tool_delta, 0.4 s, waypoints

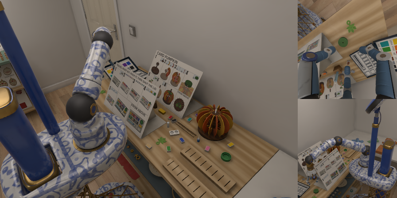R -335 652 1188, 0 100 0, 40 0 92, 68, tips 0 -42 147, 37 21 146, -36 21 147. Base. Camera 821, -4 60 80, 100 6 0

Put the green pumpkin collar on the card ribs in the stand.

R477488617500500500500t500500500i499500500m500501500 B500500500
